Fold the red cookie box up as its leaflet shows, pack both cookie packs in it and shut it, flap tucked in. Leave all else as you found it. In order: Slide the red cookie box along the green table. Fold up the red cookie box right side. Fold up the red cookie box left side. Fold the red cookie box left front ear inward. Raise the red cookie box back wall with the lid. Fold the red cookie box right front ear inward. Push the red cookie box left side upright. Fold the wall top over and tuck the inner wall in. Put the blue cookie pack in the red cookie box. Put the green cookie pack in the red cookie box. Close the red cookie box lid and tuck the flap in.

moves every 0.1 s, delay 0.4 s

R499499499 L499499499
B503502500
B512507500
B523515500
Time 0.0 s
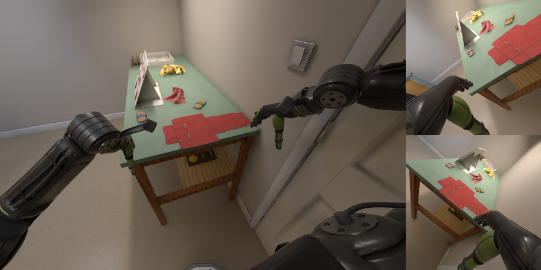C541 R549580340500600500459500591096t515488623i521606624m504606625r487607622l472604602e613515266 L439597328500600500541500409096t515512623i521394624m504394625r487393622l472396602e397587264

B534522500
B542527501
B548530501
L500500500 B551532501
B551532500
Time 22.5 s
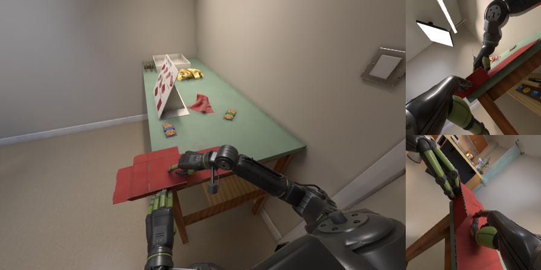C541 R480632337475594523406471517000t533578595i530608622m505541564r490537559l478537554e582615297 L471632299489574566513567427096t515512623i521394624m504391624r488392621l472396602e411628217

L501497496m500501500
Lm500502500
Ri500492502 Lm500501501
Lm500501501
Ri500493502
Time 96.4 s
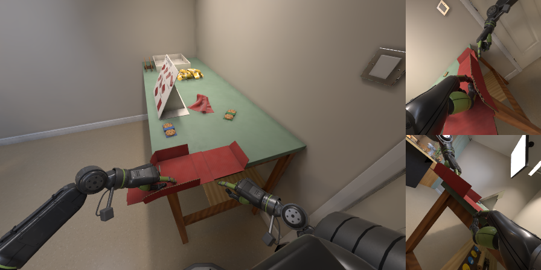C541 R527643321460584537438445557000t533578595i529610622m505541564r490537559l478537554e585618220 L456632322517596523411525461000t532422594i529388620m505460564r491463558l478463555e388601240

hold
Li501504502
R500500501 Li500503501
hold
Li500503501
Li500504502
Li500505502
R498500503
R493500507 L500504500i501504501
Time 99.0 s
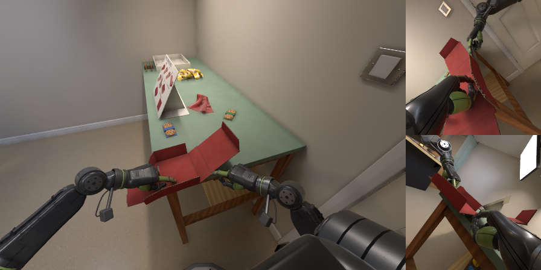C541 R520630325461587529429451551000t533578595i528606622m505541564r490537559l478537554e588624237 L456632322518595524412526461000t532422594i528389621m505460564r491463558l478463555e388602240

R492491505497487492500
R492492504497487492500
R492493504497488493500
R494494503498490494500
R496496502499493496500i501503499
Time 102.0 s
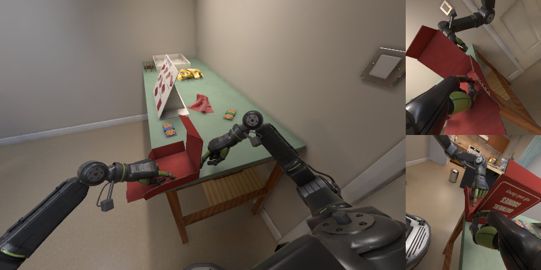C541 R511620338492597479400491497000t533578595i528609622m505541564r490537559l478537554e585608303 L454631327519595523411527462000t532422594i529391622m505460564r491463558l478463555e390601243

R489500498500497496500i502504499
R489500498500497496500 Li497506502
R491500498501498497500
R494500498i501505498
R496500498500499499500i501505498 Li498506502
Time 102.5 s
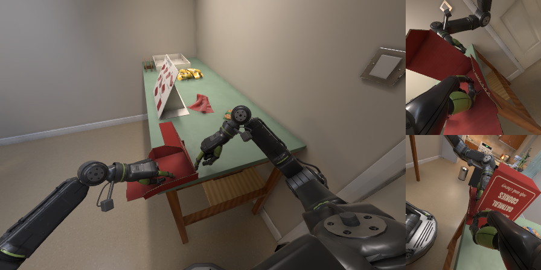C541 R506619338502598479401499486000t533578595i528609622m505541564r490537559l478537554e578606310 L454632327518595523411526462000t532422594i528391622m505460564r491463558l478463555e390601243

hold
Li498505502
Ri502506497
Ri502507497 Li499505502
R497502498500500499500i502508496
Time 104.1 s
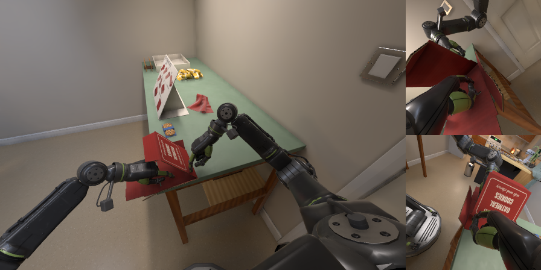C541 R500618338511598481402508480000t533578595i528601623m505541564r490537559l478537554e571602316 L453631328518595524411526462000t532422594i528392622m505460564r491463558l478463555e389601243

R498507497500500498500i502524490 Li500502501
R501503499500502499500i502522490
R505500501500503500500i501520491
R508496502500504503500
R511495502500505504500i500514493 Li501502501
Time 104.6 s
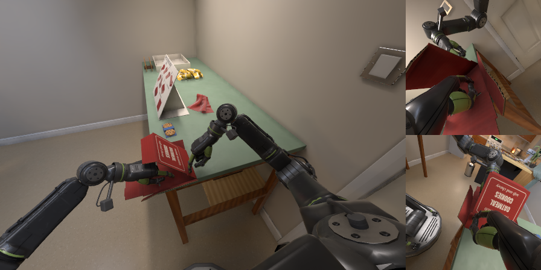C541 R500619337511598481402508480000t533578595i528605622m505541564r490537559l478537554e571602316 L453631328518595524411526462000t532422594i527391622m505460564r491463558l478463555e389601243

R513498501501504505500i501509494
R513500502501503505500i501503498
R513501502500503505500i500498501
R512503502501503506500
R511504502502503507500i500496503
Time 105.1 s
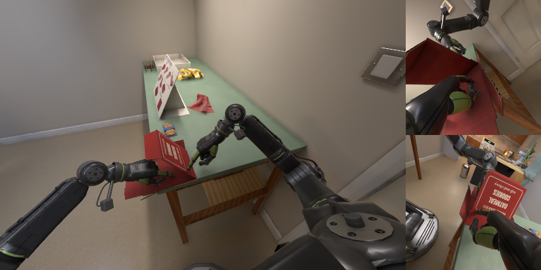C541 R505618338505598480401502487000t533578595i530626614m505541564r490537559l478537554e577603313 L454632328518595524412526462000t532422594i528390621m505460564r491463558l478463555e390601243

R512504501502503507500i500496502 Li501503501
R513507500502505508500i500494503
R513511499503507510500i499492504
R514514498504509511500i499490505
R513514498505509510500
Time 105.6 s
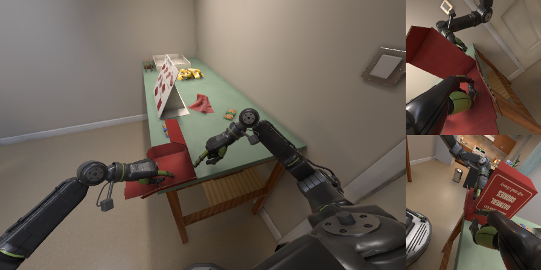C541 R510619339493598482401492491000t533578595i530624615m505541564r490537559l478537554e586604306 L453632328518595524412526462000t532422594i528390621m505460564r491463558l478463555e390601243

R509511498504507508500
R505507498502504505500
R502503499501502502500i500499500
hold
Li501503501
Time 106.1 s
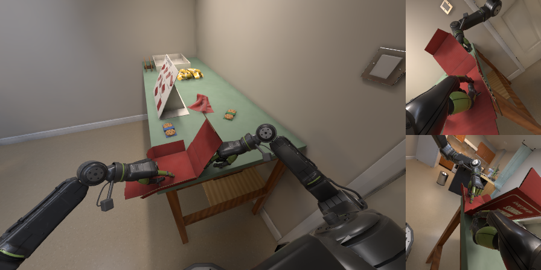C541 R516626340474596490404474504000t533578595i529612621m505541564r490537559l478537554e596609291 L453632328518595524412526461000t532422594i529390621m505460564r491463558l478463555e390601243

R500500499
R502499495501500499500 L501501498
R505496485502502496500 L500493498
R508493475503505493500 L499488498
R509490469505506490500 L496488498
R506489470505506489500 L491491497499499501500i499498499
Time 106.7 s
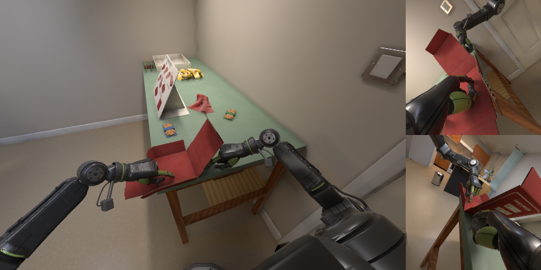C541 R518628340469595493405469507000t533578595i529610621m505541564r490537559l478537554e598610286 L453632328518595524412526461000t532422594i529390621m505460564r491463558l478463555e390601243

R500489476503505490500 L487494498498499500500
R494490481501504490500 L486496500498499500500
R488490482499503490500 L486497501498498500500
R484490483497503491500 L488498503498498500500
R482491484496504492500 L489499506497498499500
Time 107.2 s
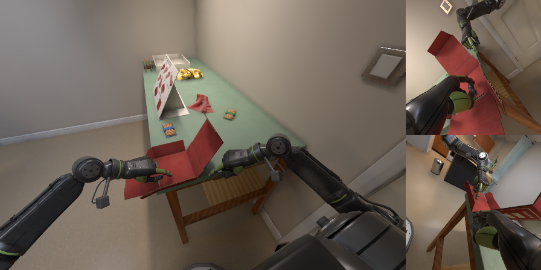C541 R522624328482598502403482513000t533578595i529610621m505541564r490537559l478537554e606605279 L451627327516596522411524461000t532422594i529392622m505460564r491463558l478463555e388599243

R479491485497505492500 L490500509496497499500
R475491486498506493500 L490502511496497499500
R471492485498508494500 L491503511497498499500
R466493483498510494500 L493503509498498500500
R464494482498510495500e446509532 L496504505499498500500
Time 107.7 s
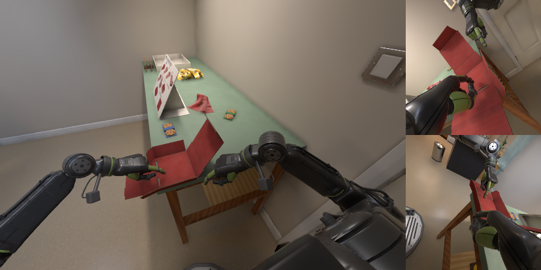C541 R516620318500600500402500521000t533578595i529610621m505541564r490537559l478537554e604601290 L445626329516597518413523457000t532422594i529390621m505460564r491463558l478463555e387597244

R466495483498510496500e454498529 L498507502
R471497485499511497500e461493525 L499509499500500500500
R474500488499512498500e466493520 L500508498
R476501490499513499500e469494515 L501506499
R479500493499513500500e472494513 L501505499
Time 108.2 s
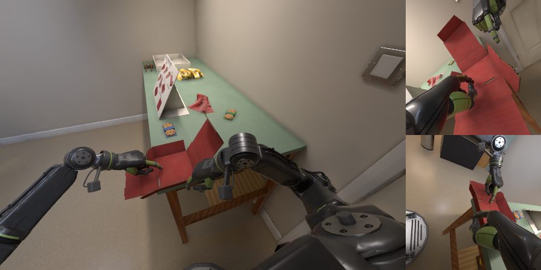C541 R500616310512599495407513535000t533578595i529610621m505541564r490537559l478537554e580607307 L441629334517598513415521452000t532422594i529390621m505460564r491463558l478463555e389596247

R483500495500512500500e476493511
R488501496500509500500e482494507
R492500498500506500500
R497500499 Li500503502
hold
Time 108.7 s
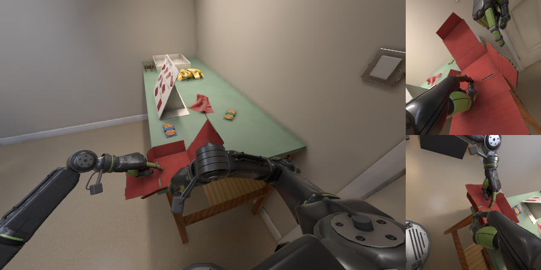C541 R486616304514599491419517555000t533578595i529610621m505541564r490537559l478537554e561603318 L441632334518597514415522452000t532422594i529388620m505460564r491463558l478463555e390598247

R501499499500500501500 Li500504502
hold
Li500504502
Li500505502
hold
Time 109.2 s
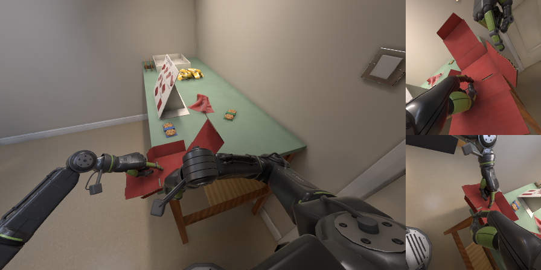C541 R482617303514598489424518563000t533578595i529610621m505541564r490537559l478537554e555602320 L441632334518597514415523452000t532422594i529388621m505460564r491463558l478463555e390598247

Li500504502
Li500504502
hold
Li500503501
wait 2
R499500502e501494504
R495501505 L501505499i500504501
R494499509e500490506 L501506499
R495495510e502486507 Li500505501
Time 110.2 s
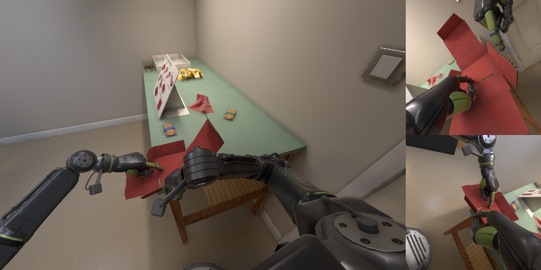C541 R482617303513599489424517563000t533578595i529610621m505541564r490537559l478537554e555602320 L440632334518597514415523452000t532422594i529389621m505460564r491463558l478463555e390598247

R497495511 Li500507502
R498496512e504489506
R497498512e504487507
R496499511 Li499507503
R496500511e502494503
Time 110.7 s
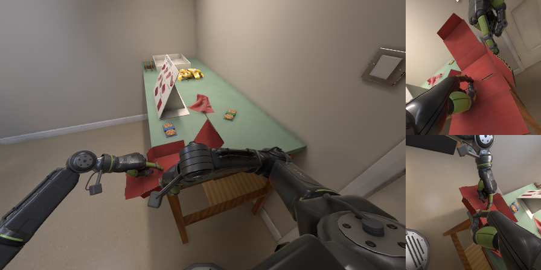C541 R480616306513598489424517563000t533578595i529610621m505541564r490537559l478537554e556597323 L440632334519597515415523452000t532422594i529388620m505460564r491463558l478463555e390598247

R497502511 Li499508503
R497503511i499503499
R497504510
R498505509i499504498
R498505508 Li499508503
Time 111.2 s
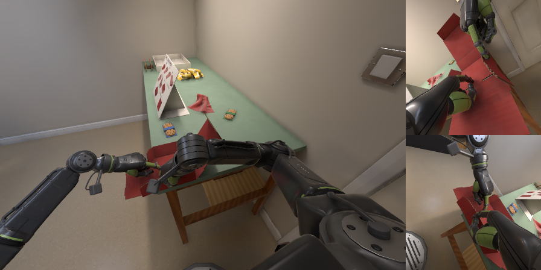C541 R477616313513598489424517563000t533578595i529608622m505541564r490537559l478537554e557592325 L440632334519597515416524452000t532422594i529389621m505460564r491463558l478463555e390598247

R498506507i499504498 Li499509503
R499507507
R500506505i498505499
R500505503 Li500509503
Ri497507498
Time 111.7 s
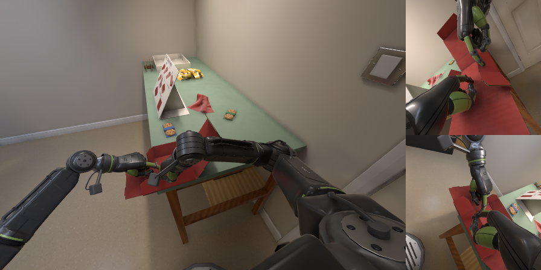C541 R475618318513599489424517563000t533578595i529607622m505541564r490537559l478537554e558592325 L440632334519597515416524452000t532422594i529389621m505460564r491463558l478463555e390598247

Ri497510497
R501505502 Li501509504
R501507503i497513496
R500510504
R500512505i496512496 L500506499i501507503
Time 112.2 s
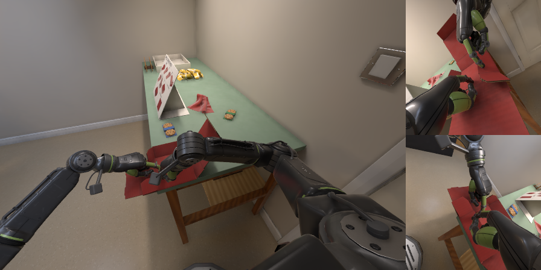C541 R474619320511599490423515562000t533578595i530604623m505541564r490537559l478537554e558593325 L440632335519597515416523452000t532422594i528390621m505460564r491463558l478463555e390598248

R500513506
R500514506i496514494 Li501508502
Ri496515494 Li502507502
Ri496516493
Ri496517493 Li502507502
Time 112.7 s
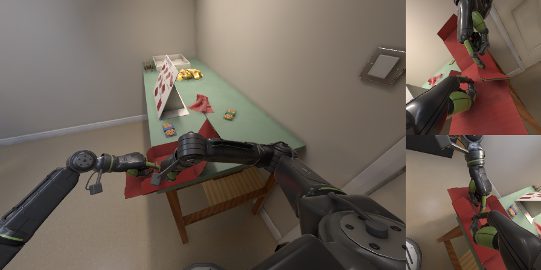C541 R474619320510599491423513562000t533578595i529603624m505541564r490537559l478537554e559594326 L440631335518597515416523452000t532422594i528390622m505460564r491463558l478463555e389598248

Ri496518493
R501510504i496520492 Li503507502
R502507503i496521491 Li503507502
R502502501i496521491
R502497499i496520491 Li502508502
R503492495
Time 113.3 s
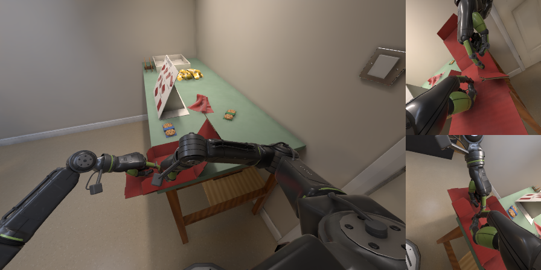C541 R474620321508599492422512562000t533578595i528602623m505541564r490537559l478537554e559594325 L440631335518597515416523451000t532422594i528390622m505460564r491463558l478463555e389598248

R505489488i498513494
R506490481i498506497
R507493476i498502499
R503496473499502498500i499497502e490493504
R497500471498504497500i504495504e482485508
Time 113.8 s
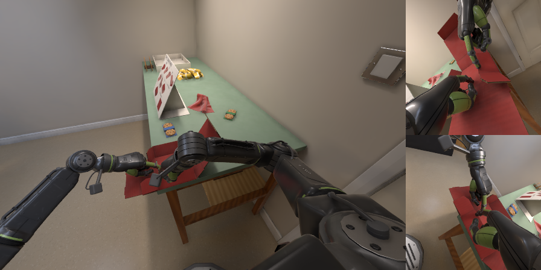C541 R476617317512599490424516563000t533578595i525623615m505541564r490537559l478537554e559593325 L440631335519597515416524451000t532422594i529390621m505460564r491463558l478463555e390598247

R485502471497507497500i505490506e468482510
R474502473497509497500i504487506e455482508
R472500482497509497500i502488505e456482505 Li501509502
R476499491497509497500e467482503
R483499497498507499500e479486502 Li501509503
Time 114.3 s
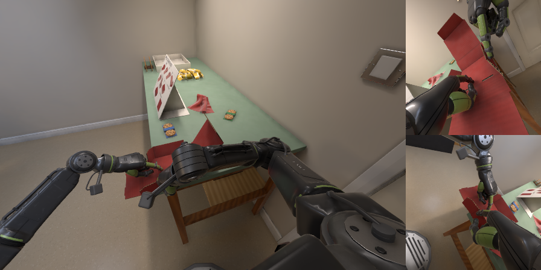C541 R476616304514598487427519566000t533578595i526624615m505541564r490537559l478537554e553590327 L440632334518597515416523451000t532422594i529390621m505460564r491463558l478463555e390598247

R488499500499504500500e488489502 Li501508503
R493501506499502500500e496488502
R494500513500501500500 Li500510504
R496500516
R496500517
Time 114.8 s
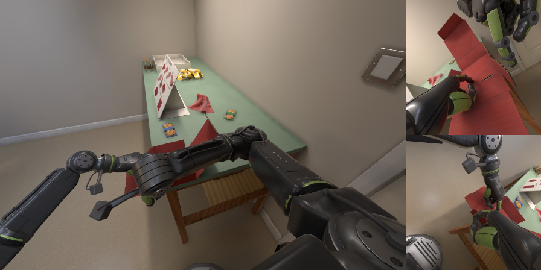C541 R464616297516597481439525575000t533578595i529610621m505541564r490537559l478537554e534580329 L441632334519597515416524451000t532422594i529390620m505460564r491463558l478463555e390598247

R499499518
R501498518
R504498518
R508498517500499500500
R512498516500496500500
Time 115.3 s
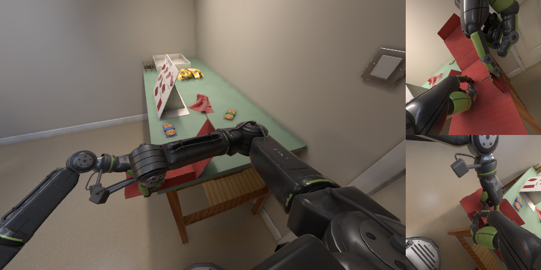C541 R461617304516597480440526576000t533578595i529610621m505541564r490537559l478537554e534577330 L441632334519597515416524451000t532422594i529390621m505460564r491463558l478463555e390598247

R514498515500493501500
R517497511500492501500e524494502
R519497507500493500500i499501500 Li500510503
R520497504500494500500
R519498502500494500500i498500500
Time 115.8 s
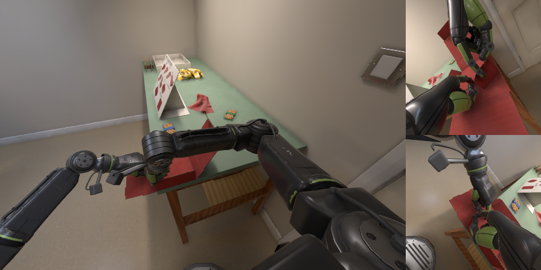C541 R464616314517597481437526573000t533578595i529609621m505541564r490537559l478537554e542576332 L441632334519597515416524451000t532422594i529390621m505460564r491463558l478463555e390598247

R518499500500493500500
R517500499500494500500
R512501499500496500500i499498501
hold
Ri499497501 Li501509502
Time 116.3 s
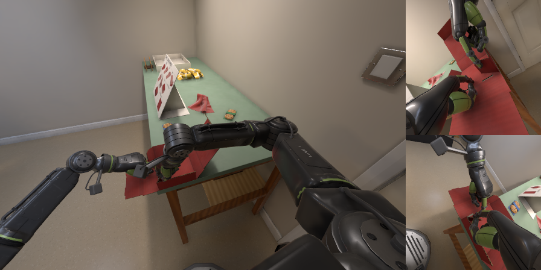C541 R474615317519597483427526564000t533578595i529611621m505541564r490537559l478537554e554574332 L441632334519597515416524452000t532422594i529390622m505460564r491463558l478463555e390598247

hold
R500499499i500498501
hold
Li500510503
R500499498 Li500511503
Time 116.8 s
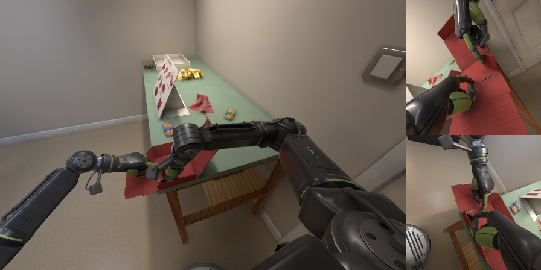C541 R477615317520597484424526560000t533578595i528610621m505541564r490537559l478537554e560574331 L441632334519597515416524452000t532422594i529391621m505460564r491463558l478463555e390598247

Ri500499500 Li501509503
hold
hold
Ri501499500 Li500511504
Li500511504
Li500510504
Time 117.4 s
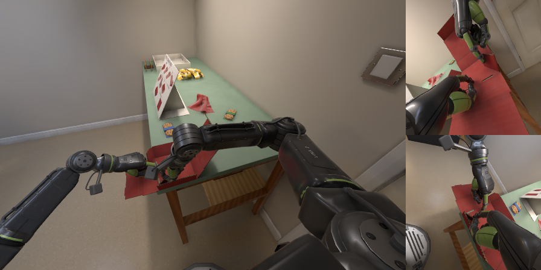C541 R477615317520597484424526560000t533578595i528609622m505541564r490537559l478537554e559574331 L441632334519597515416524451000t532422594i529391621m505460564r491463558l478463555e390598247

R502499498
R503499497
R504500497i500500501 Li501509503
R504500497i499500500 Li501508502
hold
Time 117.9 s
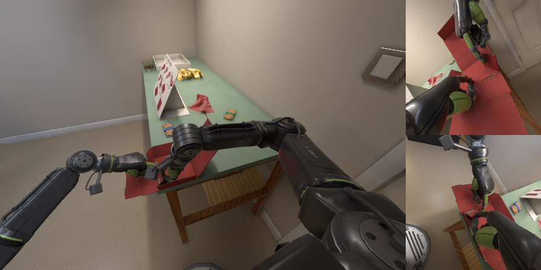C541 R477615316520597484424526560000t533578595i529609621m505541564r490537559l478537554e559574331 L441631334519597515416524452000t532422594i529391622m505460564r491463558l478463555e390598247

Ri499500500
Ri500499500
R501499499 Li500509503
hold
R499501501i500498501
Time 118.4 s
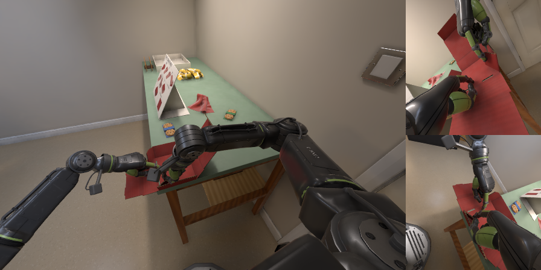C541 R479615315520597484424525560000t533578595i529610621m505541564r490537559l478537554e561574331 L441632334519597515416524452000t532422594i529390621m505460564r491463558l478463555e390598247

R496504505
R493505507
R490504507
R488503506
R487502503
